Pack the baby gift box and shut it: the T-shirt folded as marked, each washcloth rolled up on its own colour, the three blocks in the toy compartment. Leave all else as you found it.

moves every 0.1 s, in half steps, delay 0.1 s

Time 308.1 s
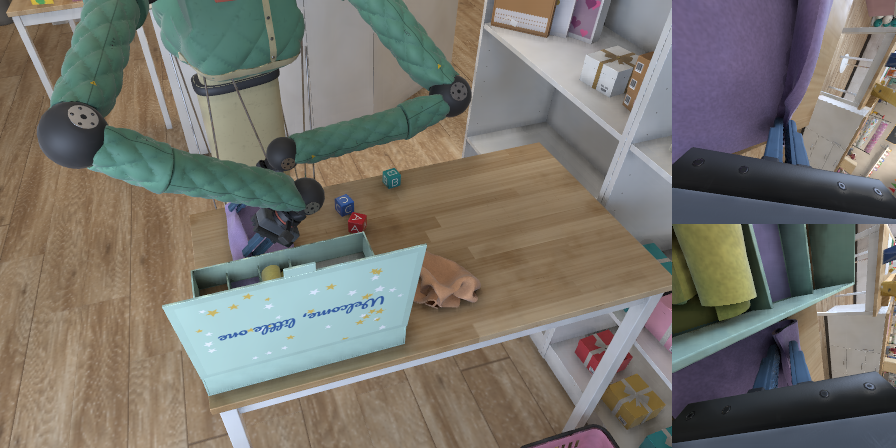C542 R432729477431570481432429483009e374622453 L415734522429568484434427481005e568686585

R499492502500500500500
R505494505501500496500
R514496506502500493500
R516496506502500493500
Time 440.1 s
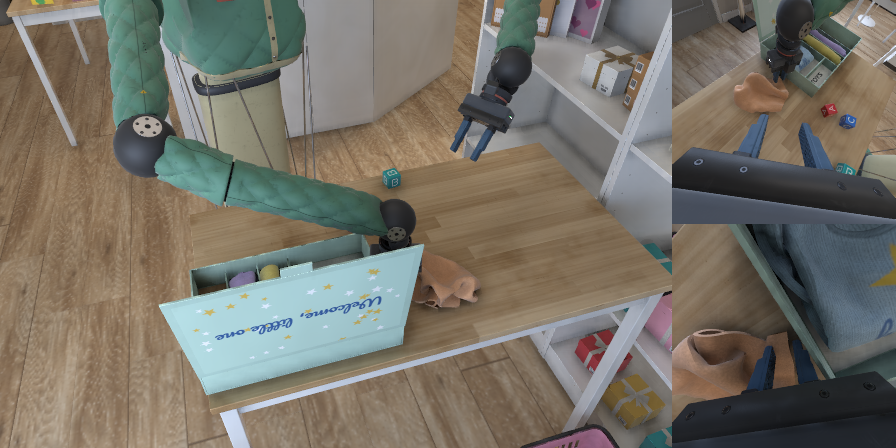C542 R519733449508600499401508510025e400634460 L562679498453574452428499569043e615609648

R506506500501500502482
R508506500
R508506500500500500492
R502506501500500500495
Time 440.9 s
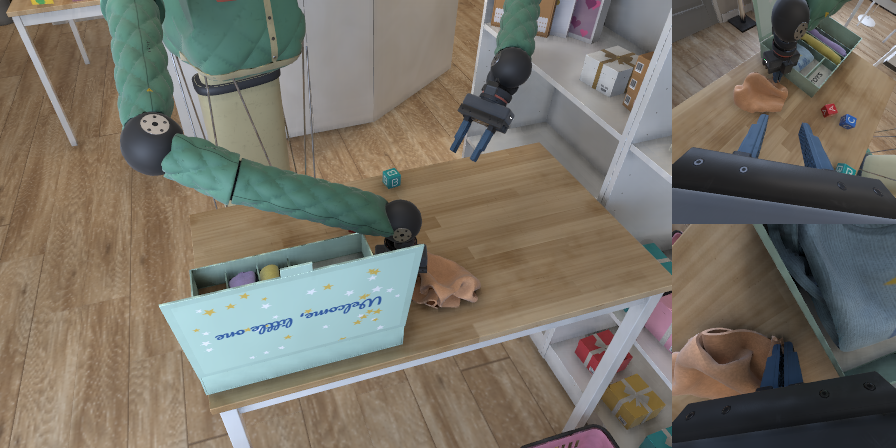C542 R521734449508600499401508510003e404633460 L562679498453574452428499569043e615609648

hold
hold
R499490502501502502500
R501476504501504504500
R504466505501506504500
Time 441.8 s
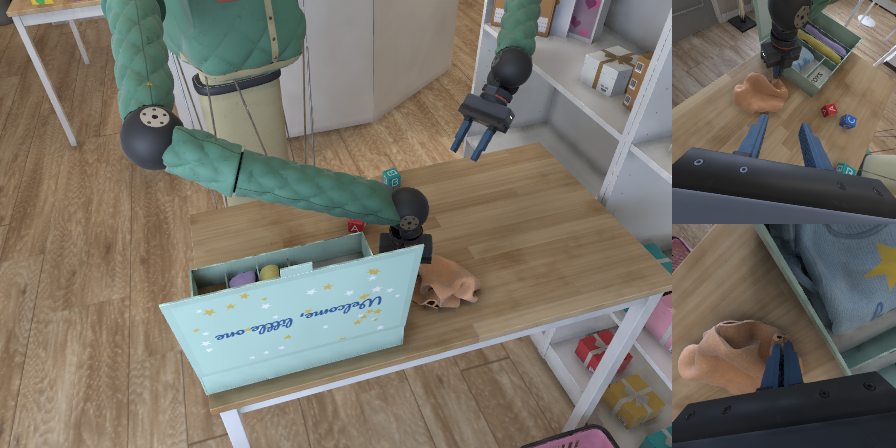C542 R523725450504600500401504514003e405629459 L562679498453574452428499569043e615609648

R501466504499504504500
R501480504501504502500
hold
R496496501
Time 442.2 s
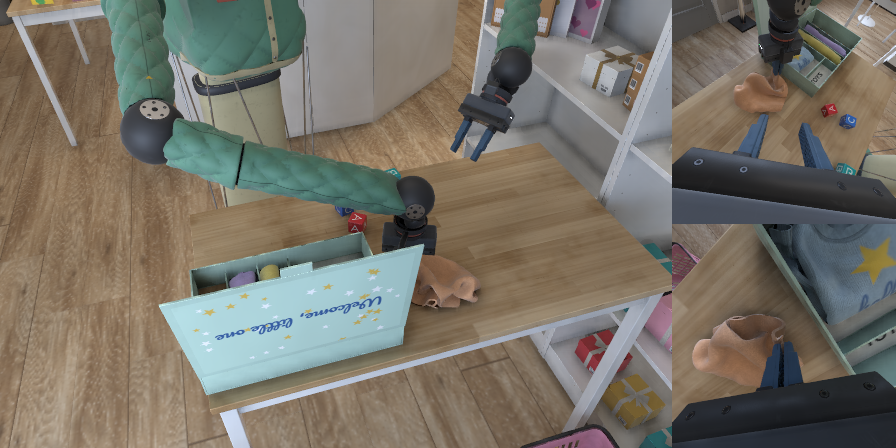C542 R524719451502600500402502517003e406625459 L562679498453574452428499569043e615609648

hold
R498492501
R505468503500506500500
R510442507500512500500
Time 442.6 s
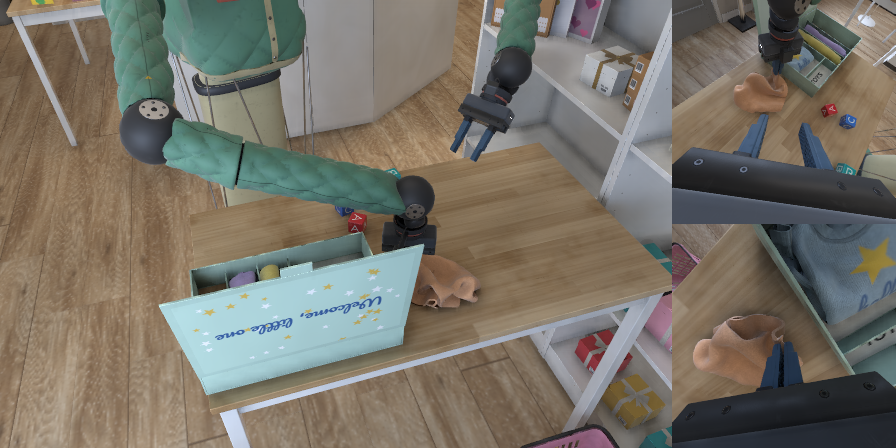C542 R524718451502600500402502518003e406625459 L562679498453574452428499569043e615609648

R515430508500514500500
R515432508500516500500
R512432507500516500500
R508430508500514500500
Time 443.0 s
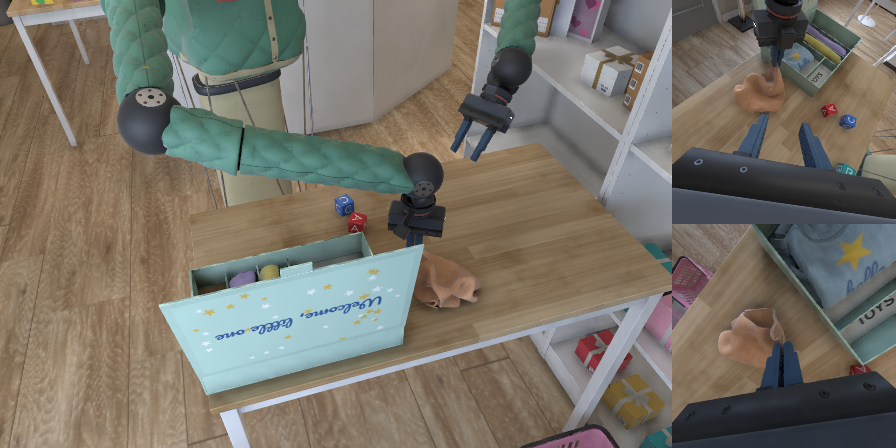C542 R528705452502600500404502529003e407619458 L562679498453574452428499569043e615609648

R507430509500514500500
R507430509500516500500
R505434509500516500500
R505436509500514500500
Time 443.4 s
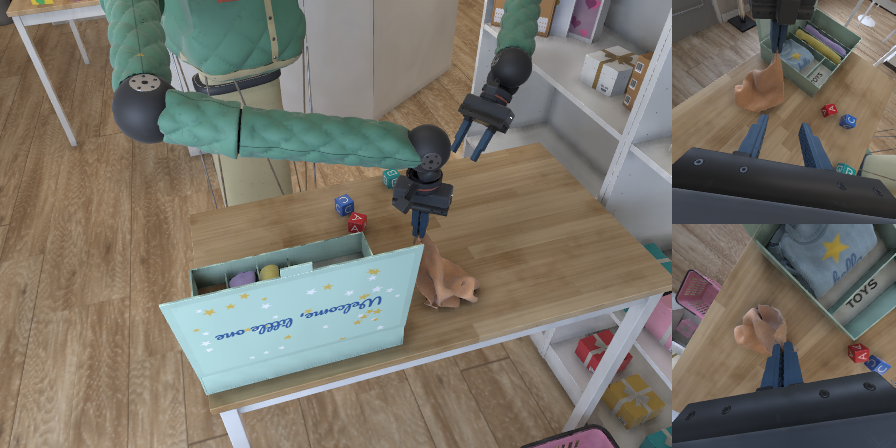C542 R530689455502600499409502540003e407611457 L562679498453574452428499569043e615609648

R502438508500514500500
R500442506500512500500e513472503
R495440505500512500500
R495436505500512500500
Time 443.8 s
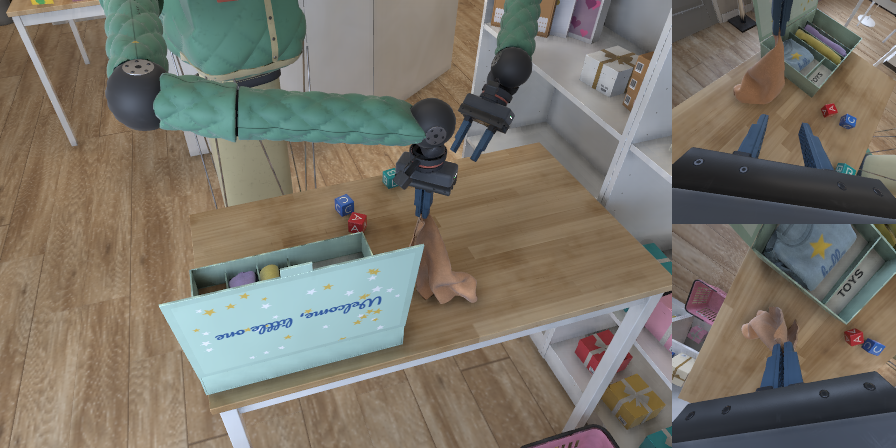C542 R531678456502600499412503548003e407605456 L562679498453574452428499569043e615609648

R493440506502512501500
R496440507502512501500
R496440507500512500500
R496440507500512500500
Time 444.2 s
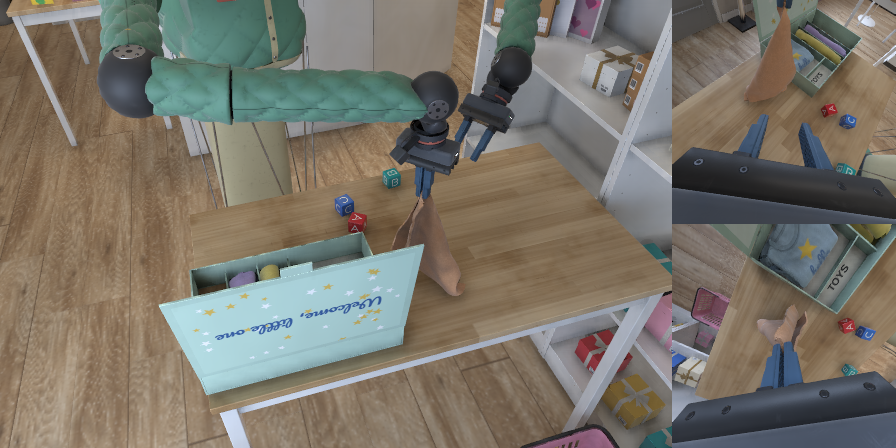C542 R530665457502600499417502555003e406599456 L562679498453574452428499569043e615609648

R496442507500512500500
R496442509500512500500
R494442510500512500500
R494446510500512500500
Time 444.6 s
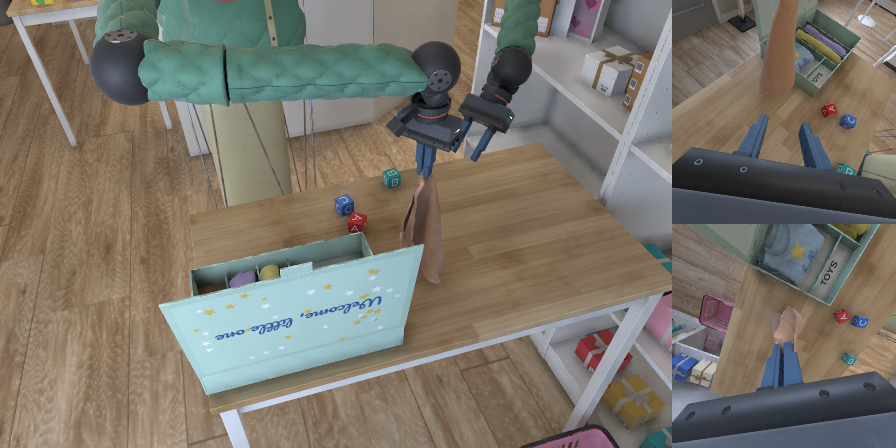C542 R530652459502600499423502563003e405591455 L562679498453574452428499569043e615609648

R494448508500512500500
R494452508500512500500
R495470505
R497488503
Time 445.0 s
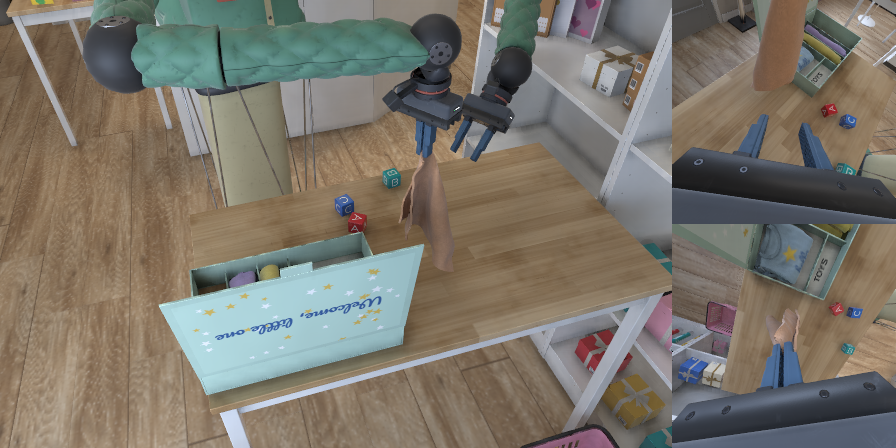C542 R530643461502600498428502569003e405587456 L562679498453574452428499569043e615609648

hold
hold
hold
hold
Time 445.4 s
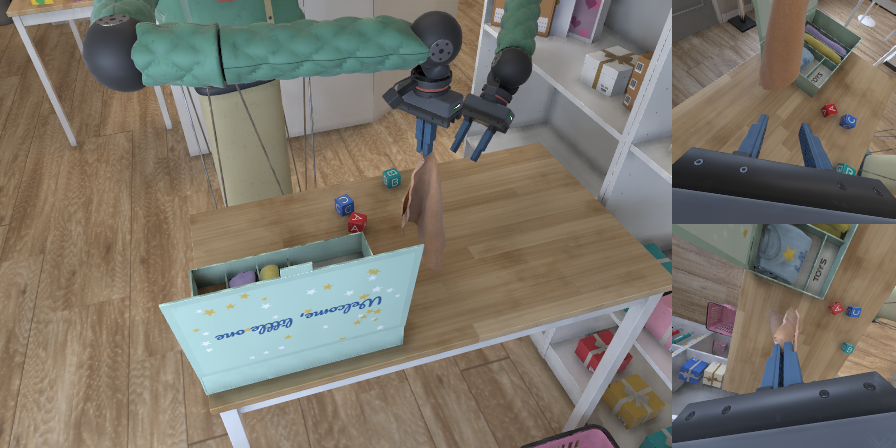C542 R530643461501600499428502569003e405586456 L562679498453574452428499569043e615609648

hold
R496498501
hold
R496498501500502500500
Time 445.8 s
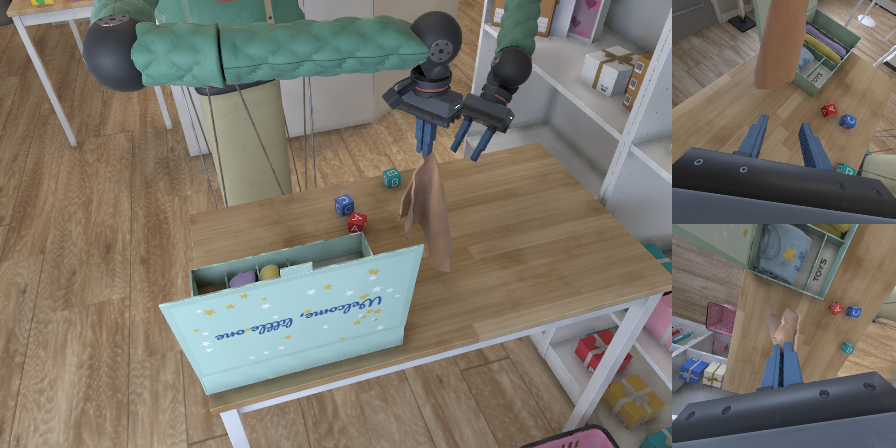C542 R530643461502600499428502569003e405586456 L562679498453574452428499569043e615609648

hold
hold
hold
hold
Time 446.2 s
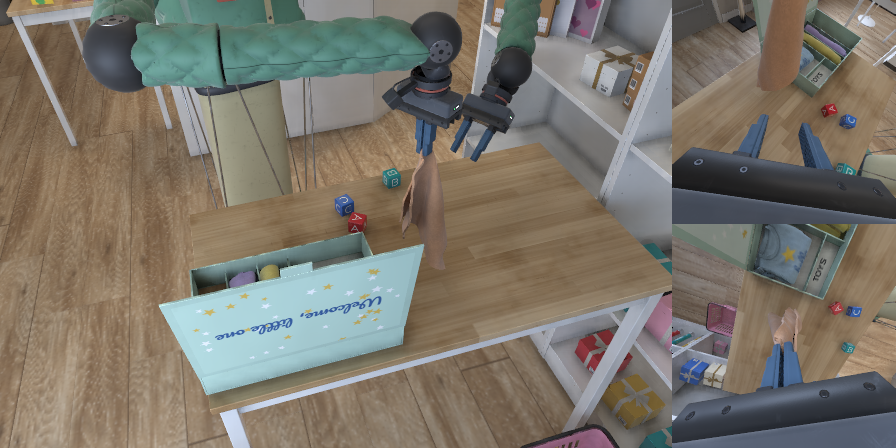C542 R530643461501600499428502569003e405586456 L562679498453574452428499569043e615609648

hold
hold
hold
hold
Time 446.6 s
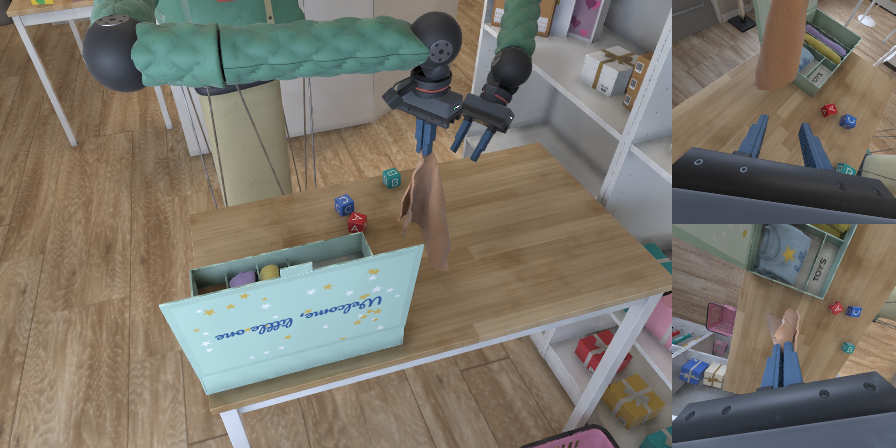C542 R530643461501600499428502569003e405586456 L562679498453574452428499569043e615609648

hold
hold
hold
hold
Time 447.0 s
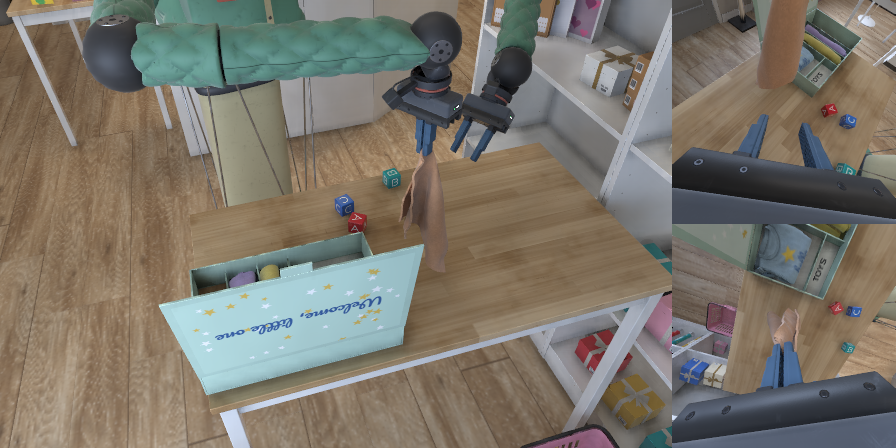C542 R530643461501600499428502569003e405586456 L562679498453574452428499569043e615609648

hold
hold
hold
hold
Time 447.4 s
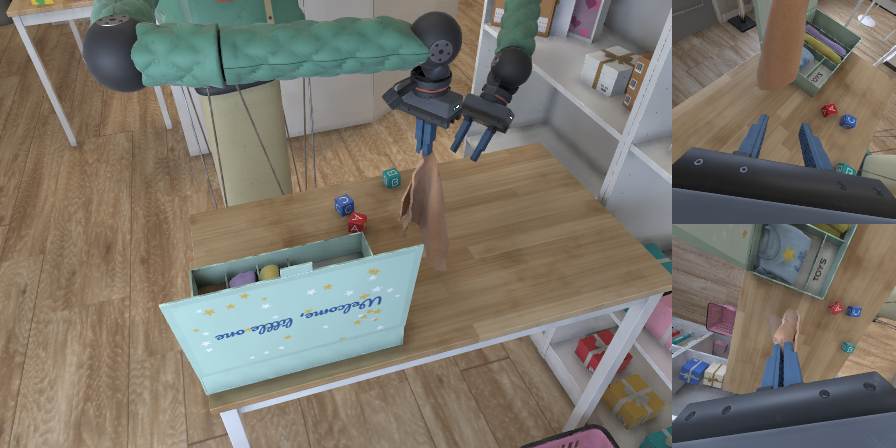C542 R530643461501600499428502569003e405586456 L562679498453574452428499569043e615609648

hold
hold
hold
hold
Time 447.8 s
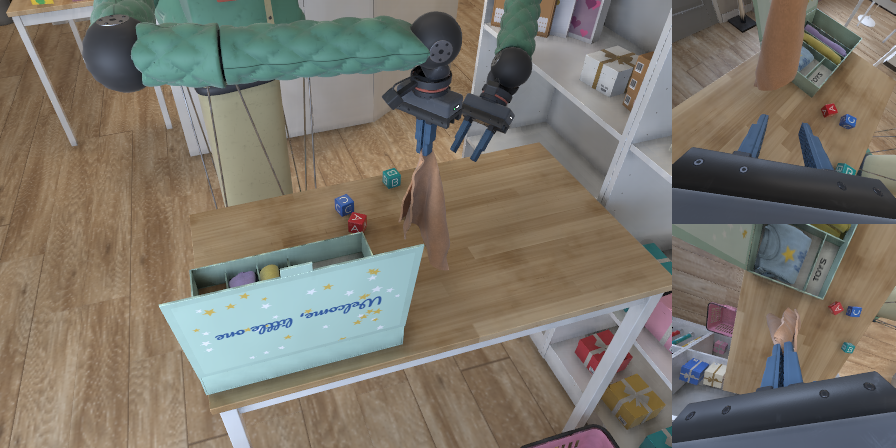C542 R530643461501600499428502569003e405586456 L562679498453574452428499569043e615609648

hold
hold
hold
hold
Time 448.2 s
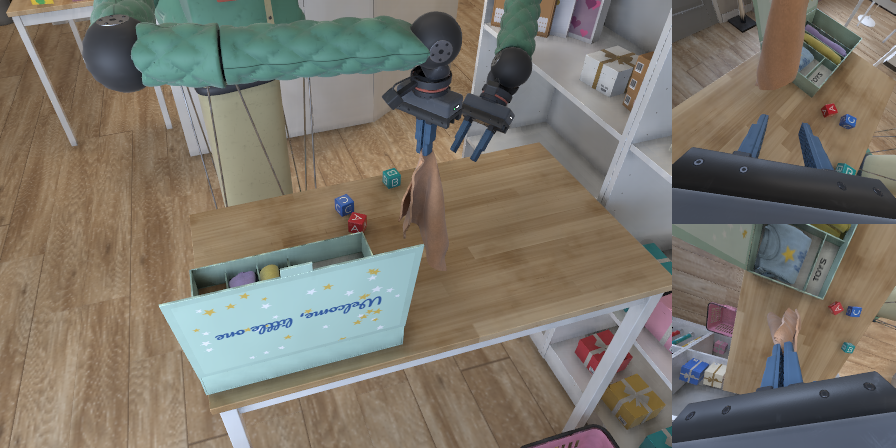C542 R530643461501600499428502569003e405586456 L562679498453574452428499569043e615609648

hold
hold
hold
hold
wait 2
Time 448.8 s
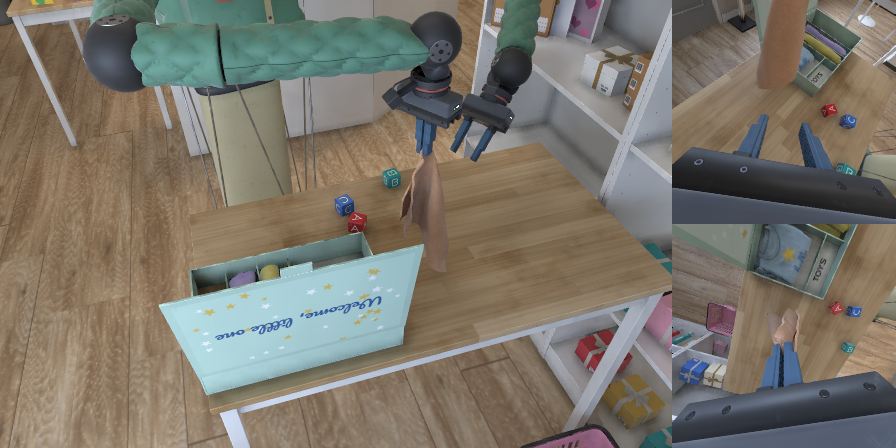C542 R530643461501600499428502569003e405586456 L562679498453574452428499569043e615609648

hold
hold
hold
hold
hold
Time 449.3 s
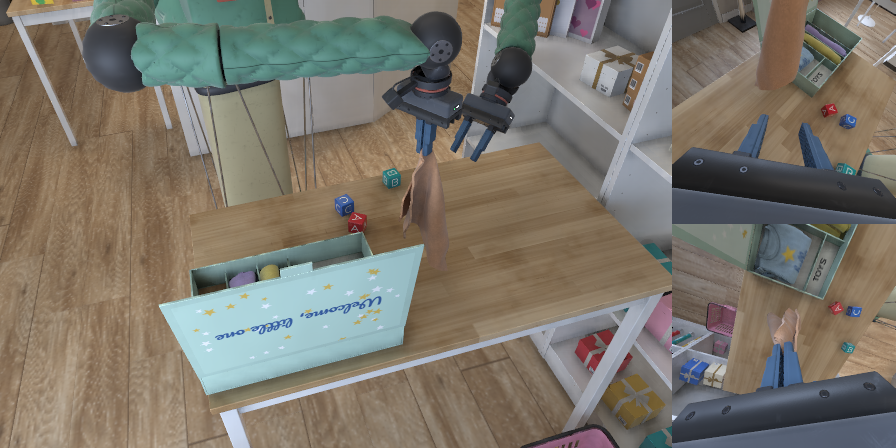C542 R530643461501600499428502569003e405586456 L562679498453574452428499569043e615609648

hold
R488490518
R482484532502498499500
R477480538
R473480539
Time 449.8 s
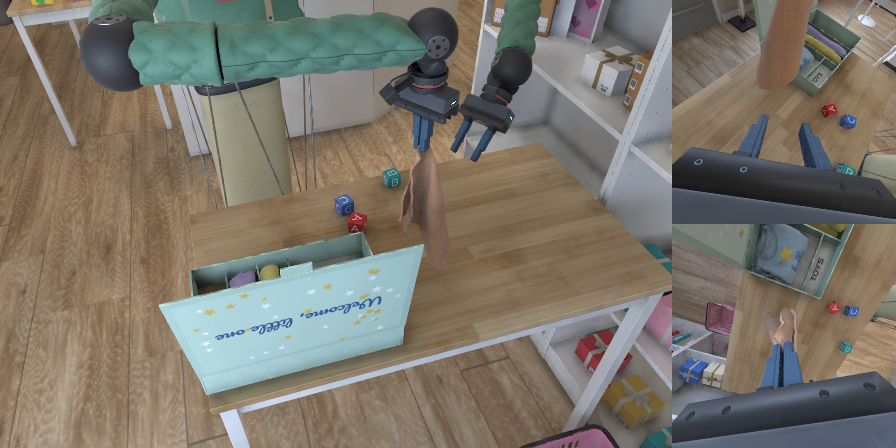C542 R528642464502600499428502569003e403586455 L562679498453574452428499569043e615609648

R471482537502500501500
R470484535
R468486536504498501500
R467486536
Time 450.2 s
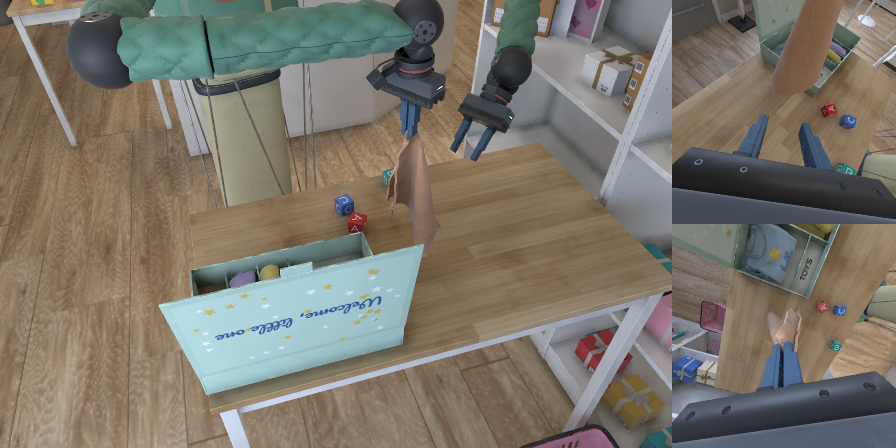C542 R523639472501600500427501569003e399584454 L562679498453574452428499569043e615609648

R465486539
R465486537502500501500
R463488539502498501500
R463490539502498501500
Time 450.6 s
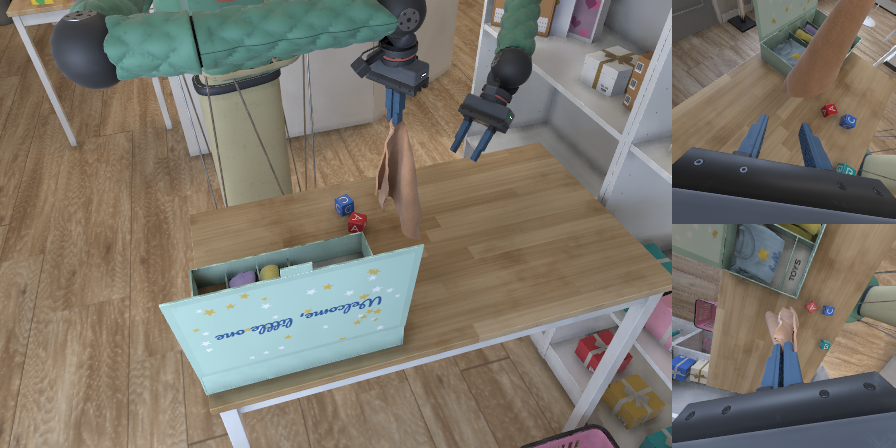C542 R516636479501600502426500568003e394583453 L562679498453574452428499569043e615609648

R461492538
R461494538504500501500
R457496541504498501500
R453496540504498501500
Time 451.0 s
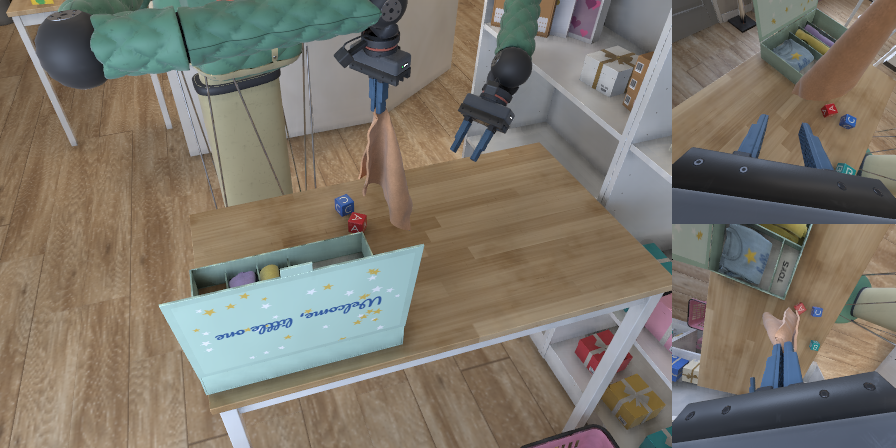C542 R508635488501600503426498567003e389583453 L562679498453574452428499569043e615609648

R446496544
R440496546504498501500e472504497
R436496547e466500497
R432498548505498503500
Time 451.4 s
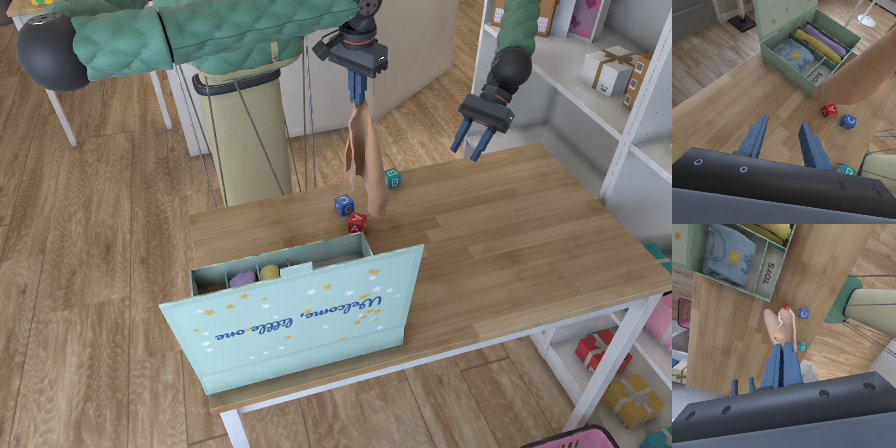C542 R498635496500600505425497566003e381583452 L562679498453574452428499569043e615609648

R430498547
R429500545504498501500
R427500543504498501500
R426502541505498503500 L494498502
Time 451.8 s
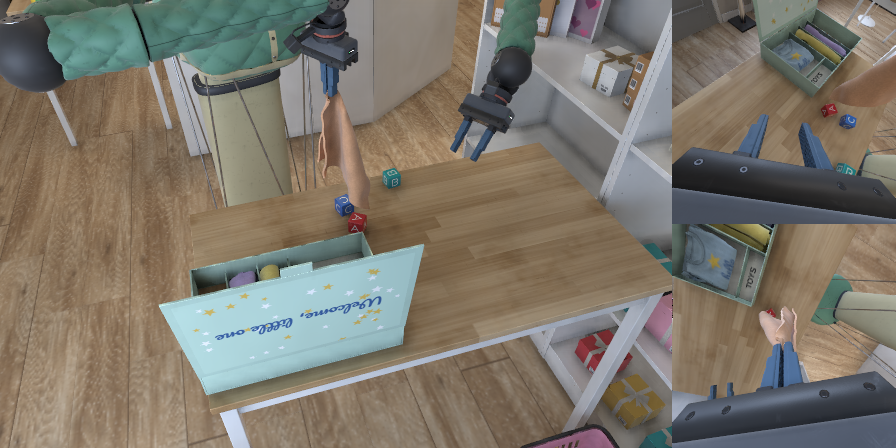C542 R483635506500600508424495565003e371583451 L562679498453574452428499569043e615609648

R430500540505498503500 L482500509505494496500
R434500539504498501500 L469504515509490493500
R437500536504500501500 L461506517510488493500
R438502532504500501500 L459510518512488492497
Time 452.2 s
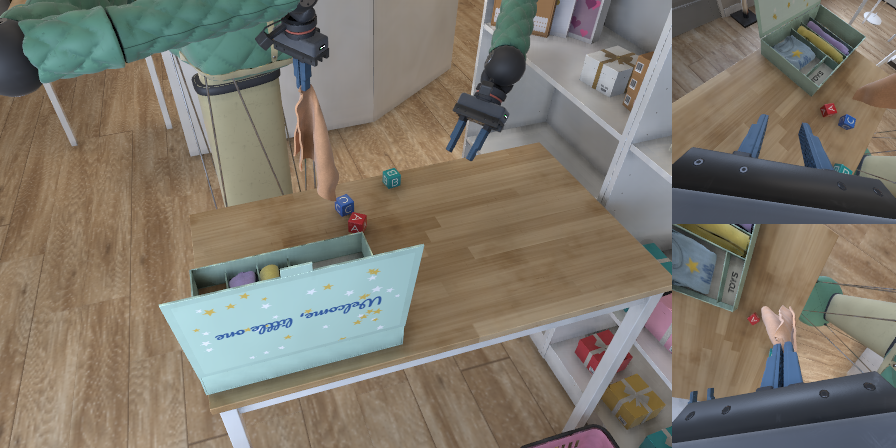C542 R469636514499599510423492563003e360584452 L559679500456576452425499567043e615608648

R445504526505498503500 L459508518512486492507
R454504521 L461508517512488492500
R461504517502498501500 L463508517510488493500
R467504515 L462508519510488493500
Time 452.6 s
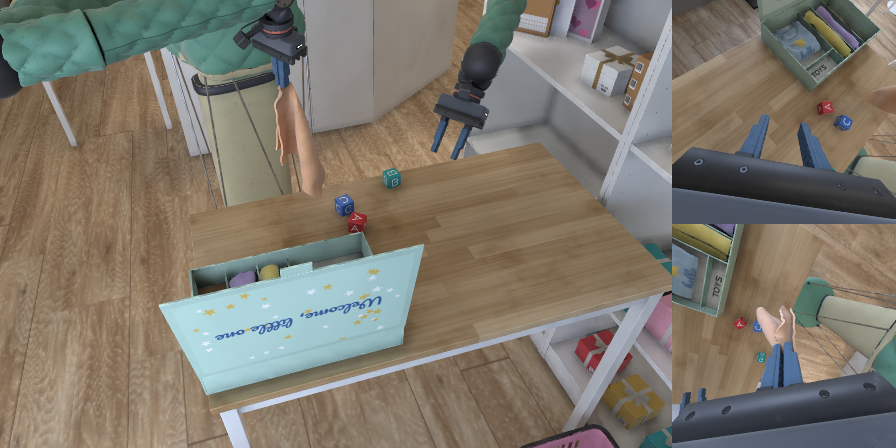C542 R458637520498599513423490563003e352586452 L551682504465582456419497559040e615608645

R468508513502500499500 L460506520510488493500e502498468
R466514514 L460506520512488492493
R468520513502500501500 L462506519512488490500
R472524510 L460508520512488492500
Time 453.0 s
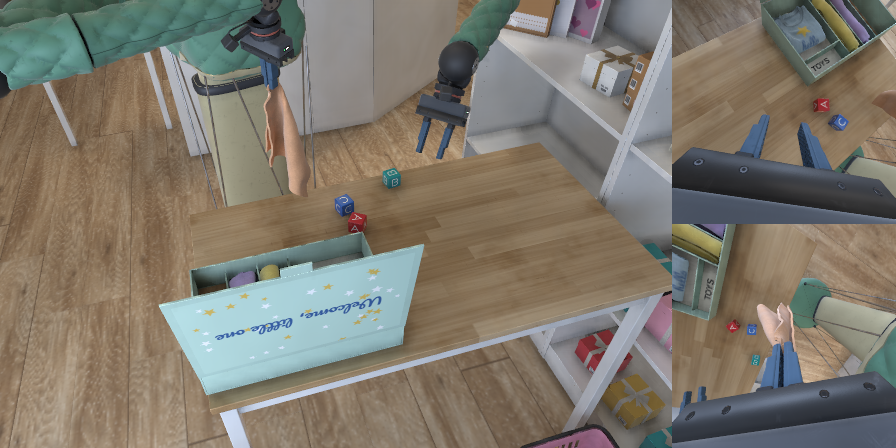C542 R451639523498599514422490562003e346588453 L543684507473587459414497551034e616608641

R476526509 L461508517510488493500
R479526506e480516502 L462508519510488493500
R482528503e484518502 L462508519512486492500
R484526502e486522502 L463506517510488493500
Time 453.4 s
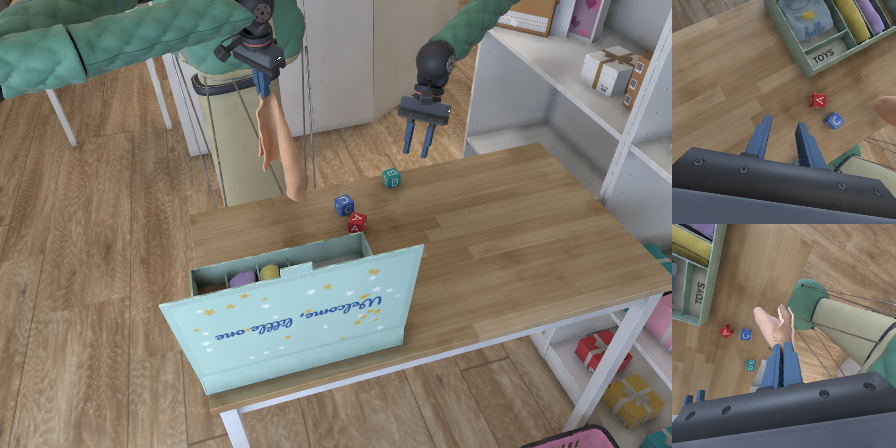C542 R446645524497599515422488562003e341592454 L536686511482592465409498542033e616609635

R488516503e494514502 L476502509507494494500
hold
hold
hold
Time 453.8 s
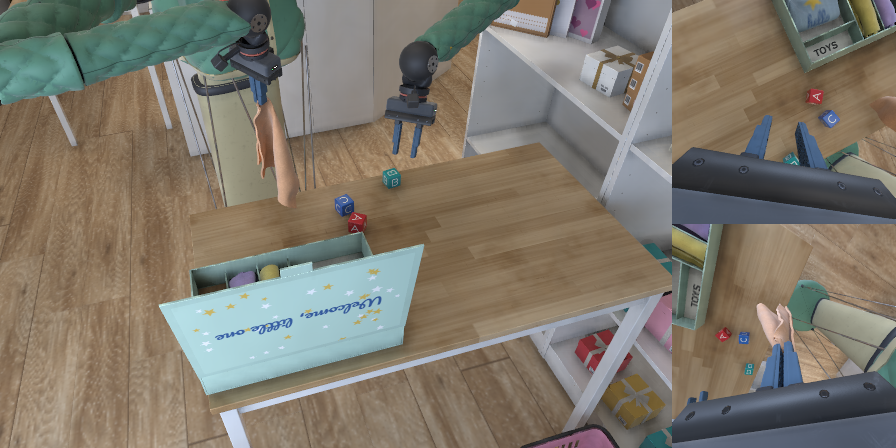C542 R444649525497599515422488562003e340594454 L531688514487594469407500537033e615610629

hold
R496498501502500499500
hold
L496498499
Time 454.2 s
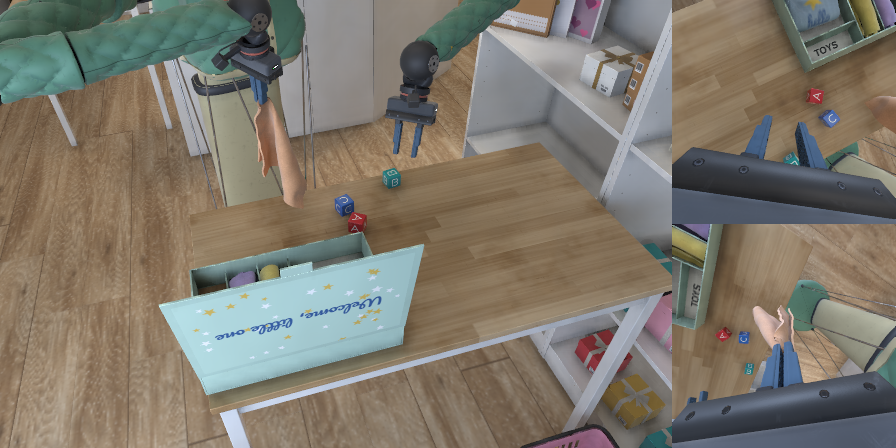C542 R444649525497599515422488562003e340594454 L531688514487594469407500537033e615610629

hold
hold
hold
hold
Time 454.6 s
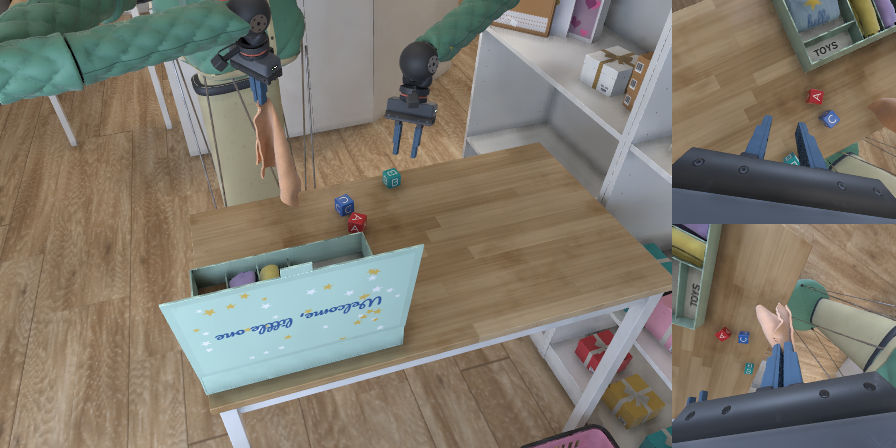C542 R444649525497599516422488562003e339594454 L531688513487594469407500537033e615610629

hold
hold
hold
hold
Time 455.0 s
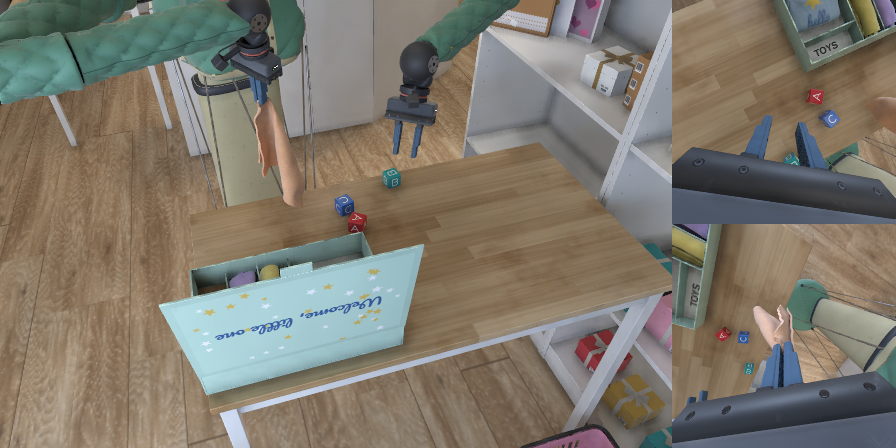C542 R444649525497599516422488562003e339594454 L531688513487594469407500537033e615610629

hold
hold
hold
hold
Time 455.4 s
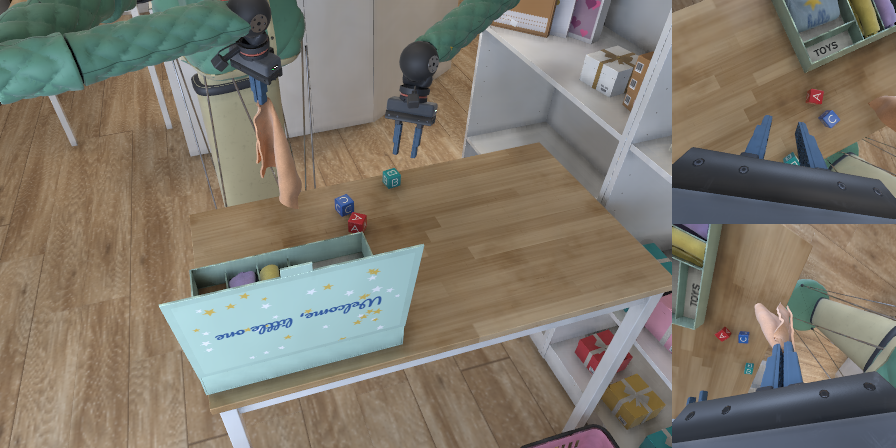C542 R444649525497599516422488562003e339594454 L531688513487594469407500537033e615610629

hold
hold
hold
hold
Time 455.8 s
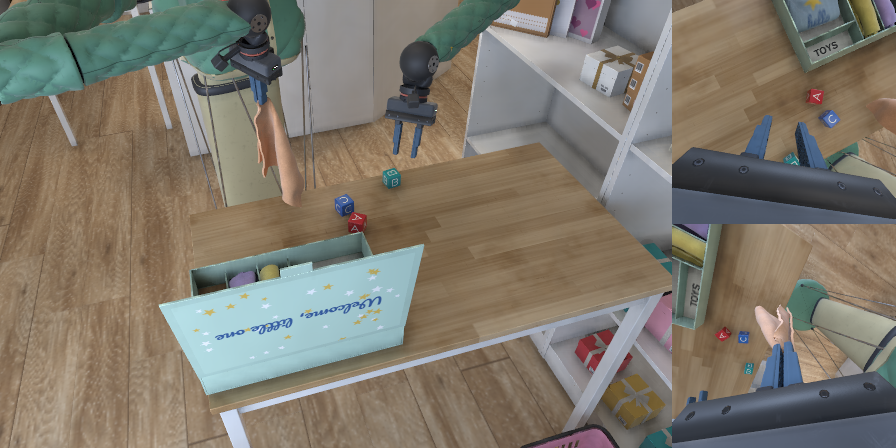C542 R444649525497599516422488562003e339594454 L531688513487594469407500537033e615610629

hold
hold
hold
hold
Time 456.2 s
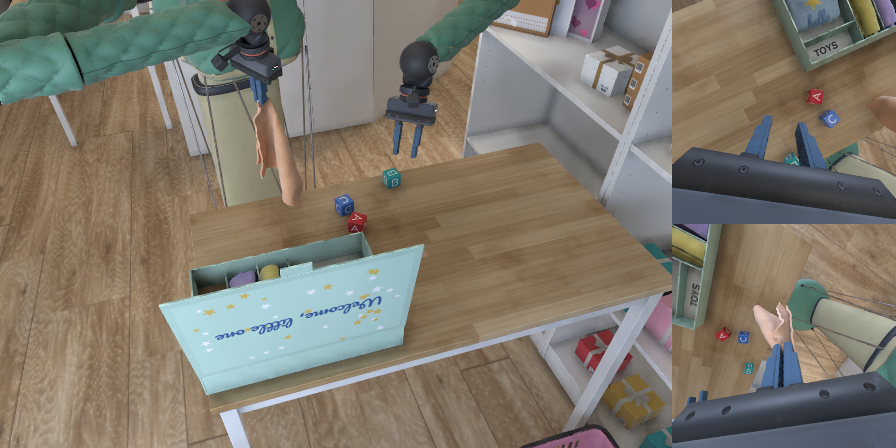C542 R444649525497599516422488562003e339594454 L531688513487594469407500537033e615610629

hold
hold
hold
hold
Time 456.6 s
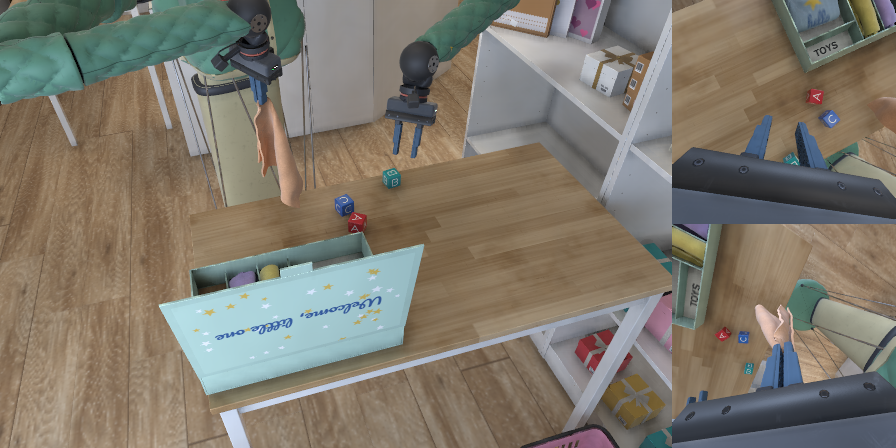C542 R444649525497599516422488562003e339594454 L531688513487594469407500537033e615610629

hold
hold
hold
hold
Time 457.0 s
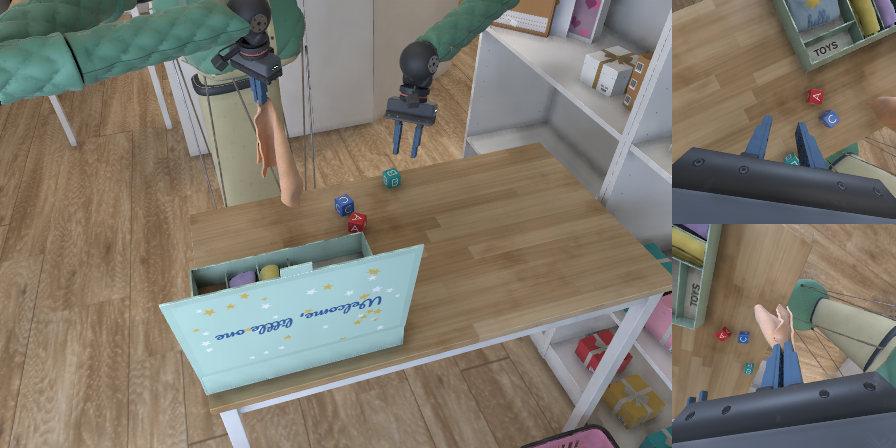C542 R444649525497599516422488562003e339594454 L531688513487594469407500537033e615610629

hold
hold
hold
hold
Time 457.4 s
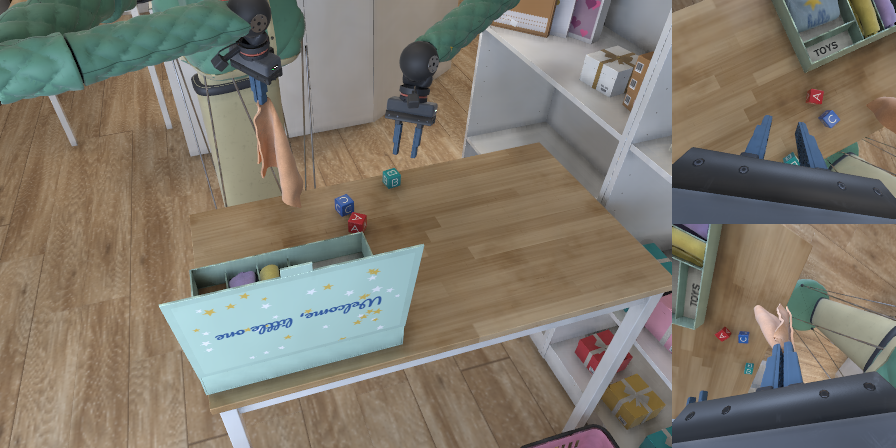C542 R444649525497599516422488562003e339594454 L531688513487594469407500537033e615610629

hold
hold
hold
hold
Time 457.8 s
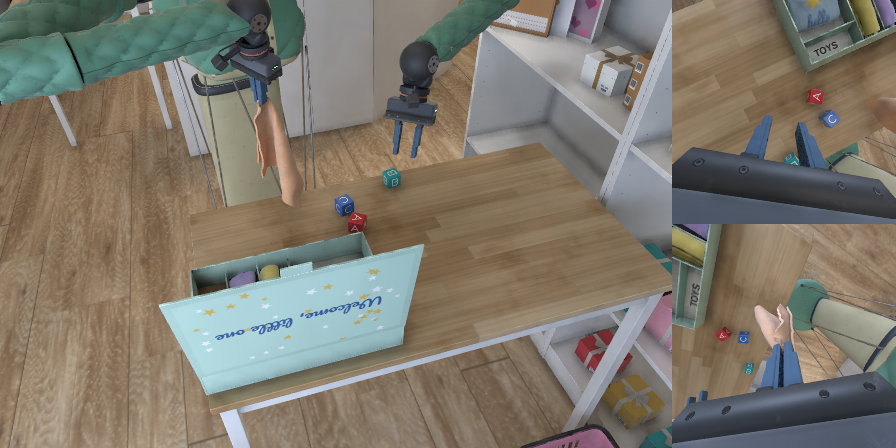C542 R444649525497599516422488562003e339594454 L531688513487594469407500537033e615610629

hold
hold
hold
hold
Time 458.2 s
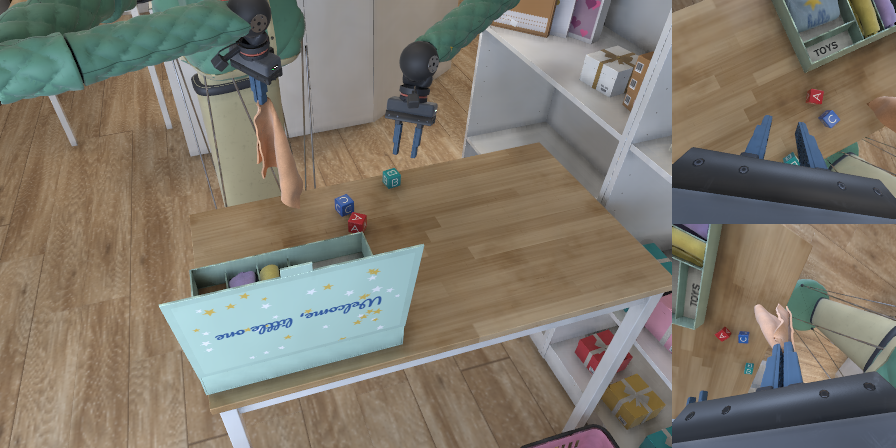C542 R444649525497599516422488562003e339594454 L531688513487594469407500537033e615610629

hold
hold
R498500499 L496498501500498500500
R500512485 L487500506502494499500
